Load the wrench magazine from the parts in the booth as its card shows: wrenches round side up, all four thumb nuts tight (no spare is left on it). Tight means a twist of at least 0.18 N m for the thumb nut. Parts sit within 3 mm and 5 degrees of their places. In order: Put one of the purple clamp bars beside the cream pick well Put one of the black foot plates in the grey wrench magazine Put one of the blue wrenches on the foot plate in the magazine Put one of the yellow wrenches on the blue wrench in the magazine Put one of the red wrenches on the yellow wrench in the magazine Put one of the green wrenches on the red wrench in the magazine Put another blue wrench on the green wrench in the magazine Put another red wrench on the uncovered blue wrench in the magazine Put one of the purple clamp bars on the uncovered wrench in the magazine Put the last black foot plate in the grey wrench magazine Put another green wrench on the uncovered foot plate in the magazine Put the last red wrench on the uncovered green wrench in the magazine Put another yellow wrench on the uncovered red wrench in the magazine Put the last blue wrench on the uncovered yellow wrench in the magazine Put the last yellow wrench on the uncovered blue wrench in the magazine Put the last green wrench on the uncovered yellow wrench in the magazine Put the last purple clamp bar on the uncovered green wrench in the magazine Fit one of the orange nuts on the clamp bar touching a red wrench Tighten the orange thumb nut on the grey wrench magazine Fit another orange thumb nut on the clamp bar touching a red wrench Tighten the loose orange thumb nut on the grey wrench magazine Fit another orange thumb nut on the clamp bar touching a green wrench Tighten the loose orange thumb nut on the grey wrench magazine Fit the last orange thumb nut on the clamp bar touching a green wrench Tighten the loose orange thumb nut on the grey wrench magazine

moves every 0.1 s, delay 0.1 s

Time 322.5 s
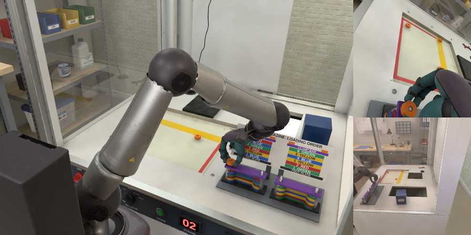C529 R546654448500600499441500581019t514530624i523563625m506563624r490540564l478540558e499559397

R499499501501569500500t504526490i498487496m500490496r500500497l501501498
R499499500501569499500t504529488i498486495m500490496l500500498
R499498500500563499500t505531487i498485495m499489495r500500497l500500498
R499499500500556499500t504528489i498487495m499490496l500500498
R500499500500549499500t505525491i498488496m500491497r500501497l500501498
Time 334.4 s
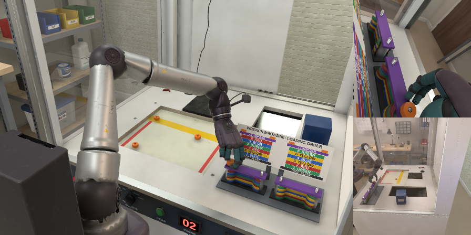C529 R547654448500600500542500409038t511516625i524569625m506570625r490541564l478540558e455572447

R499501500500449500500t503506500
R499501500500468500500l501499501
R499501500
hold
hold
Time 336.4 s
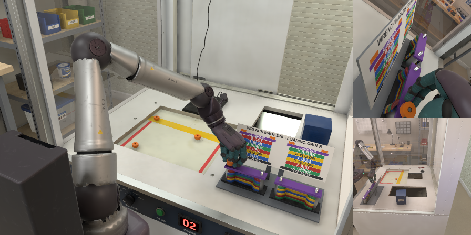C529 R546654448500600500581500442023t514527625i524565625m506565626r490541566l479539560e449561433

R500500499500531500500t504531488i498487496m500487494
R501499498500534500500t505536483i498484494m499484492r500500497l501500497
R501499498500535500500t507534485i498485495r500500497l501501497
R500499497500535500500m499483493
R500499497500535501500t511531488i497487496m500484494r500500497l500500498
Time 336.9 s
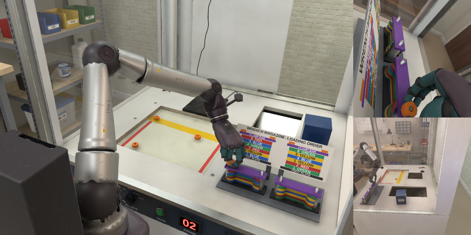C529 R547654449501600500547500412016t509532623i525562624m506564624r490540561l479540555e452569444

R499499497500535501500t513526490i497491497m500488495l500500498
R499499497500535501500t515521493i497494498m499490496r500501497l500500498
R498499497500536501500t517515496i498497499m498492497l500501498
R500499498500536500500t516511498i499497499m499495498
R501499498500535500500t513507499i498497499m500498500r499501498l500501499
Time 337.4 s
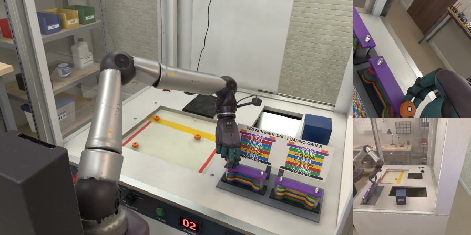C529 R546654448500600500498500400016t507532623i524563625m506562624r490541557l479540552e461578452

R502499498500535500500t512506499i498497499m500499500l500501499
R503499498501533500500i499495498r500501499
R504499498501524500500t513506499r500501500
Rt514508498i499494498m500499499
Rt514513497i498492498m500497499
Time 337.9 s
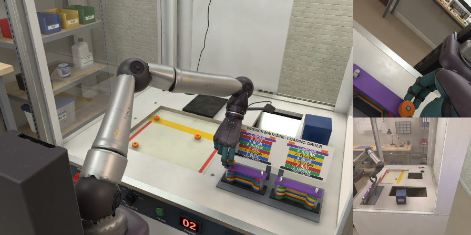C529 R546654449500600500455500411016t509532623i524564625m506561624r490542556l478541551e471584455

R502498497500502500500t515518495i498489497m500494498
Rt516520493i498488496m500494497
hold
Rt515517495i498490497m500496498
Rt508508498i499495498m500498499
R503499496500499499500t499500500i500499500m500500501
R503499497500488499500t500498500i500502500m500502500
R503499497500469500500t501496500i500504500m500504500
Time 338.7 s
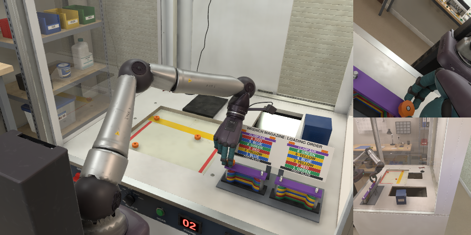C529 R546654449500600500453500412017t508531623i524565625m506560624r490543556l478541551e472584455

R503499498500452500500t504494500i500506500m500507500r500499502l500499501
R502499498500442500500t506494501i500503501m500508501r500499504l501497503
R500499499500439500500t507495501i500501500l501498505
R499499500500438500500t504499501m500502501r500499506l500499503
R499499500500438499500r500499505l500500502
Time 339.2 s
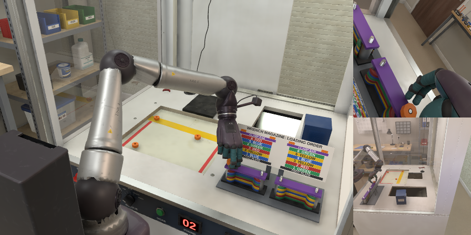C529 R547654448500600500525500403032t514523624i524569625m506570625r490541560l479539555e456572447

R499499500500439499500t500501500r500499505l500500502
R499500500500450499500r500500502
R499500500500469500500r500500501l501500502
hold
Rl500500502
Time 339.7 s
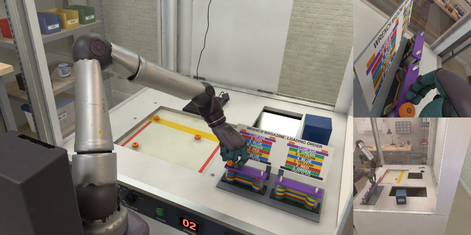C529 R547654448500600500582500442031t515524625i524569625m506570625r490540565l479539557e449561433

R499500499500499499500
hold
hold
R500500499500501500500t500506500i500496501m501495500
R501500499500502500500
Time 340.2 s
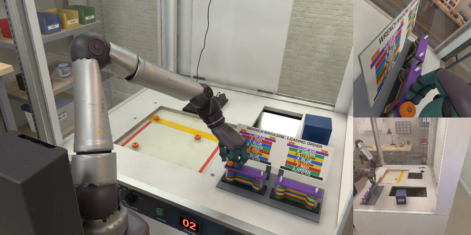C529 R546654448500600500584500445031t515524625i524569625m506570625r490540566l478539559e449560432

R501500499500503500500i500495500m500495500
R500500499500505500500t500504499i500498499m500499499
R500500498500513500500t502516495i499493497m499494497r500500498l501501498
R500500498500523500500t503527490i498488496m499489495r500500497
R501500498500531500500t505535484i497484494m499484493l501501497
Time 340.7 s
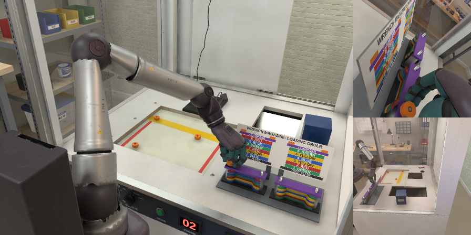C529 R546654448500600500578500437020t515529624i524564625m506564624r490540565l479539558e449563437

R501500498500534500500t505536483i497483494m500483493r500500497
R501499498500535500500t507537483i497482493m500483492r500500497l500500498
R500499497500535501500t509534484i497483494l500500498
R500499497500535501500t511531488i498487496m498485494r500500497l500500498
R499499497500535501500t513525491i498491497m498488495l500501498
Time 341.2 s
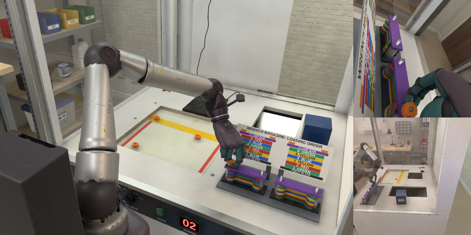C529 R547654449501600500538500408016t507531623i524561624m507564625r490540560l479540555e455573448

R498499497500536500500t516520494i498495498m499491497r500501497l500501498
R498499497500536500500t518514496i498498499m500493497l500501498
R498499498501536500500t516510498i498498499m500495498r500501498l500501498
R501499498501535500500t513506499i498497499m500497499
R503499498501535501500t514508498i498493498r499501499
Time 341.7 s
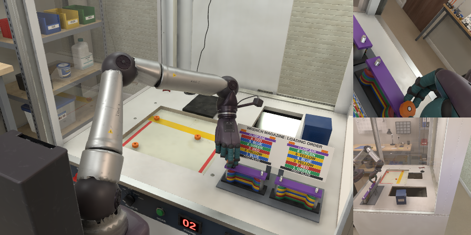C529 R546654448501600499493500400016t507532623i524564625m506562624r490541557l478541552e463579453

R504499499500533500500t516514496i498490497m499495498r499502499
R504499498500524500500t517518494i498488496m499494497
Rt518519494i498487496
Rt516521493i498486495
Rt517521492
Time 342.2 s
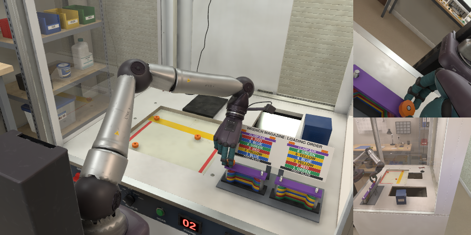C529 R546654449500600499454499411015t509532623i524564625m505560623r490543556l478542551e472584455

Rt517520493m500495499
Rt516518494i497488496m500496499
Rt509509498i498494498m500498499
R503499497500502500500t499500500i500499500m500500499
Rt500498500i500502500m500502500
R503500497t501496500i500504500m500504500
R502495497501500500500t504493500i500507500m500507500r500499502l500499501
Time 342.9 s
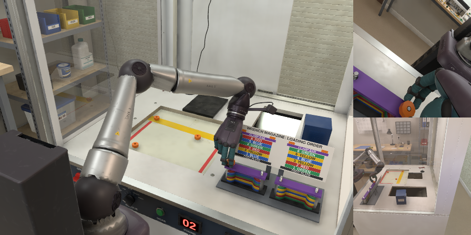C529 R546654448500600499453499412017t507531623i524565625m505561623r490543556l478542551e473585455

R501488498t507492501i500505500m501509501r501497503l500500503
R499482499500496500500t508493501r500499505l500499504
R497480501500490500500t504498501m501503501r500499503l501497504
R493484504500484500500r500500502l501498505
R489491506500480500500r500500502
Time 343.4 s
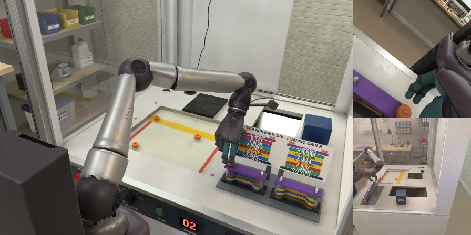C529 R546649448500600500456500410035t515521624i524571625m506571625r490541561l478540555e472582454

R486498508500478500500t500501500m500500501r500500502
R485501509500477500500r500500502l500500502
R485502509500476500500r500500502
R485503508500476500500r500500502
R486503508500476500500r500500502
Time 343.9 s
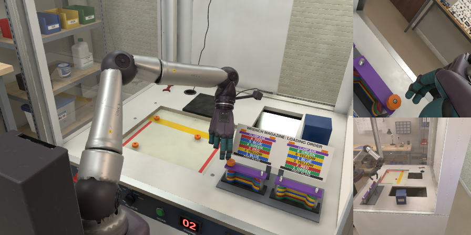C529 R541648452500600500487500401034t515522624i524571625m506571626r490541564l478539559e460577451

R486502508500477500500
R486502508500477499500r500499501
R485503508500476499500
R485503508500476500500
R485503508500476500500
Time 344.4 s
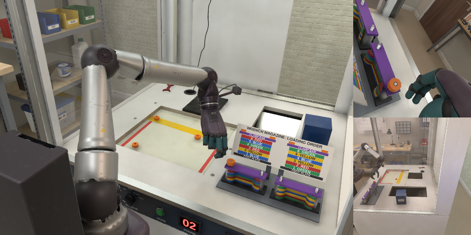C529 R534649456500600500523500403034t515523624i524571625m506571626r490540566l478539560e449571446

R486504509500477500500
R486504509500477500500
R486504509500477500500
R486504509500476500500
R486504509500476500500
